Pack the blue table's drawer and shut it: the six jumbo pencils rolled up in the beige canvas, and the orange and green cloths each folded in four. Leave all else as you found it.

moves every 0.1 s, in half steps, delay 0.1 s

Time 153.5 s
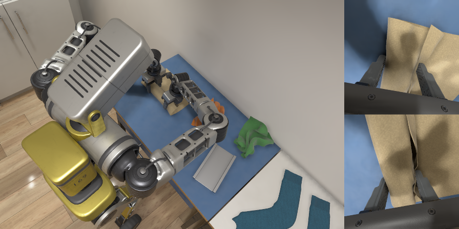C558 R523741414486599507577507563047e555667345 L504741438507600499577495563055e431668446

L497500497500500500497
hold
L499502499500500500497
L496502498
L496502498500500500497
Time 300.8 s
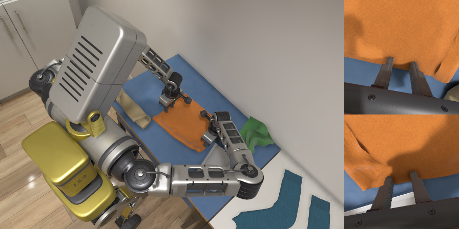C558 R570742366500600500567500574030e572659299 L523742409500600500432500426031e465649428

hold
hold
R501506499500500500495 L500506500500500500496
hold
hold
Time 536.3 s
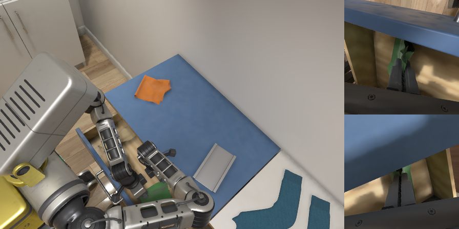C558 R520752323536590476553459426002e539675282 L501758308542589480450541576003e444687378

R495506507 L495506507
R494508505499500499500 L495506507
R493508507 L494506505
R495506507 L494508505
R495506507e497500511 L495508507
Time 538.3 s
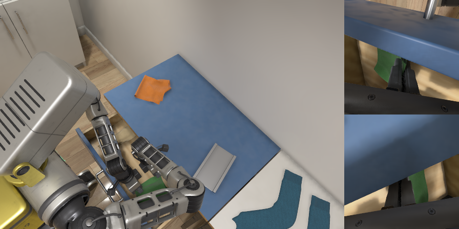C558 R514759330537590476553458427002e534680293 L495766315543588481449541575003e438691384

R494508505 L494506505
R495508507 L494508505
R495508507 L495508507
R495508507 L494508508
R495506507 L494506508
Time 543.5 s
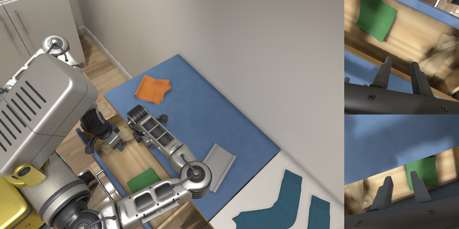C558 R505721352518598502557492418033e537657291 L470725353529596502425522562033e413653408

R533488516525504518500 L497484568511476517500
R532492517526502520503e517512438 L503488568511474515500
R529494517527502518500e513510443 L511492568509476513500
R523496517526504517500 L522498572507478507500
R518498516526504517500 L531502572503478503500
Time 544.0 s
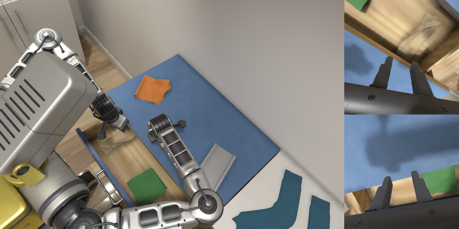C558 R513719356501596526553522418036e541660275 L471721372513598515410505544033e411649409

R512500516527504518500 L538506571501478501500
R512500516526506520500 L544512569501478501500
R512502516525506518500 L545514564501478501500
R512502516526504517500 L545514564503480500500
R511502517526504517500 L545514567503480500500
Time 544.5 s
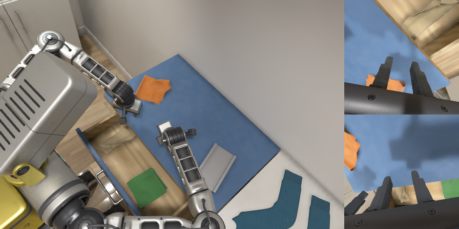C558 R517718361488587547545547424036e542665265 L481723389508598518403503526033e413651408

R511502517526506520503 L545514567501480501500
R511502517526504520500 L547512566501480501500
R511504517526504517500 L545512564503480500500
R511502517526506517500 L547512566503480500500
R509502516526506517500 L547514566503480500500
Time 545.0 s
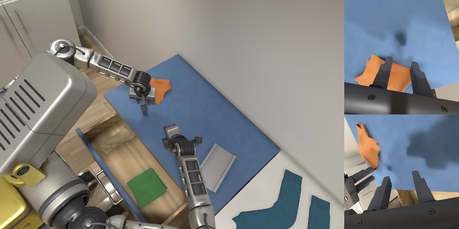C558 R520719366476567570530574439039e541673256 L495728410502598521400501504033e425658403

R511502515526504517500 L543512561503480500500
R509502513522504515500 L539510554503482500500
R509500510516504512500 L529508541501488501500
R504500507511502509500 L520506528501492501500
R501500504506500503500 L511502515501496499500
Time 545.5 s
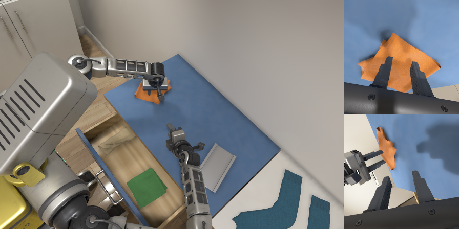C558 R522719369471549582517587454039e539679253 L504730423497598522401499489033e437664394

hold
L500500500
hold
L500502500500500500503
L500512506500496500500
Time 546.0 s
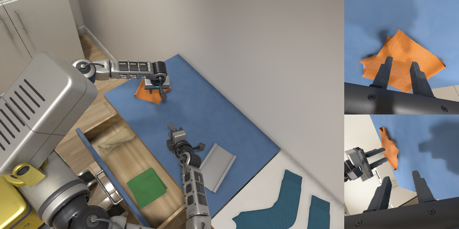C558 R523719370471547583516588456039e539680253 L505731425497597522401500487034e439665392

L498526507500492500500
L498530507500492500500
L498528510500492500500
L500524506
L499522501
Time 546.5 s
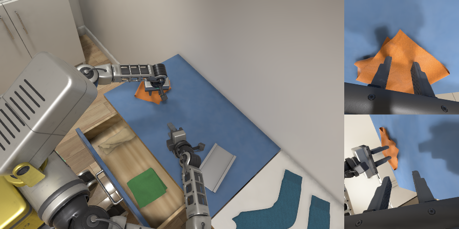C558 R522719370471547583516588456039e539680253 L505737427496598522402500481036e442670388

L500518500
L501514501
L501510499500498500497
L500508500500500500496
hold
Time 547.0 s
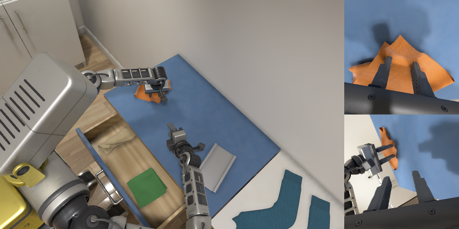C558 R522719370471547583516588456039e539680253 L505741427496598522402500480033e443673386

L499508499501500501503
hold
hold
hold
hold
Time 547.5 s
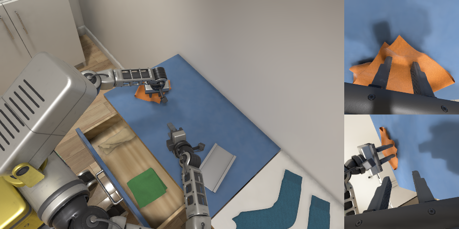C558 R522719370471547583516588456039e539680253 L505741427496597523402500480035e443673386

L497508500499500501495
hold
hold
hold
L496508498499500501496
hold
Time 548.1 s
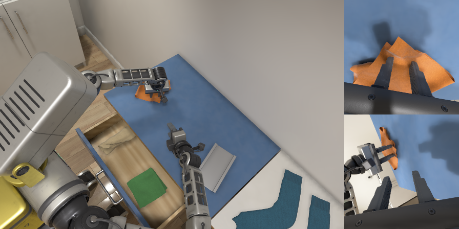C558 R522719370471547583516588456039e539680253 L505741427496597522402501480026e443673386

hold
hold
L499508499500500503495
hold
L496508498
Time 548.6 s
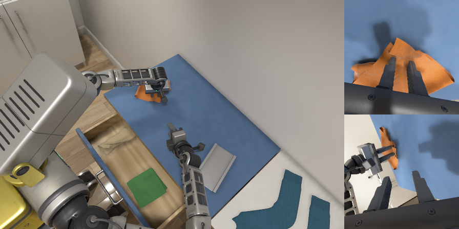C558 R522719370471547583516588456039e539680253 L505741427496597523402500480021e444673385

hold
L496508498499500501495
hold
hold
hold
L499508499499500501496
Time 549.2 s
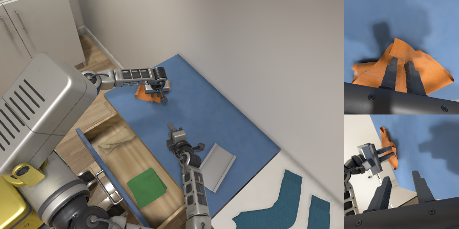C558 R522719370471547583516588456039e539680253 L505741427496597522402500480017e443673386

hold
L496508498
hold
L496508498500500500496
hold
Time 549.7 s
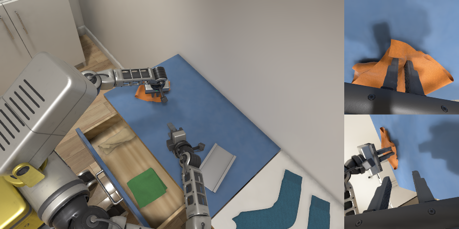C558 R522719370471547583516588456039e539680253 L505741427496597522402500480013e444673385

hold
hold
L499508499500500503497
hold
L499508499499500501505
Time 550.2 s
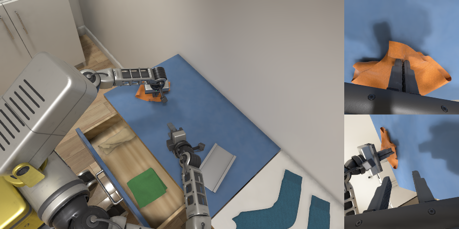C558 R522719370471547583516588456039e539680253 L505741427496597523402500480002e443673386

hold
L499508499499500501495
hold
hold
hold
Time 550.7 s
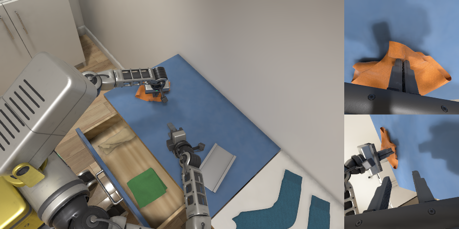C558 R522719370471547583516588456039e539680253 L505741427496597522402500480002e444673385

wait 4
R501502504501498501500 L497502497497500500500
R501504507503494503500 L496496493
R501506513503490503500 L498486489494500500500
R502504517506488503500 L498476483490500498500
R502504520508486503500 L498472477486500497500
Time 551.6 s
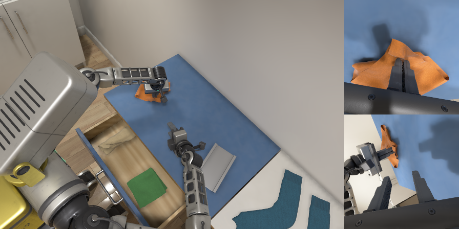C558 R523720372465545582517589458039e538685256 L505739425496598519402500480002e441670389

R502506520508484503500 L498474474480500496500
R502506520507484505500 L500478470478500496500
R503506521507484505500 L499478469478500496500
R502506523507484505500 L497478467478500496500
R502508520507484505500 L499480469478500496500
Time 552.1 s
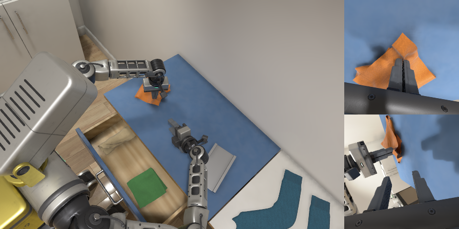C558 R524722378451537579519593468039e535693265 L504732418500600501402500480002e437667394

R503508519507484502500 L500482470480500496500
R503506519507486502500 L497482473483500496500
R502502514506490503500 L498486480486500497500
R500502508501494501500 L499490487490500498500
R501502504500496500500 L500496492494500500500
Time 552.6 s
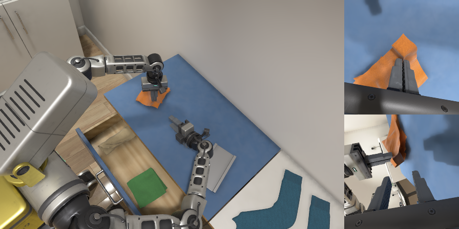C558 R524723382440531574519595476039e533696275 L504727411503599484402500480002e434666396

hold
R500500500
hold
hold
R494502505501506501500
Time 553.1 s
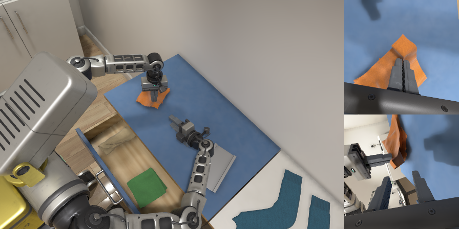C558 R524723383439531573520595476039e533696275 L504727410503598483402500480002e434666396

R485502511501512501500
R475502520501518501500
R468502527503522500497
R463504528504524502500
R465504527504524502500
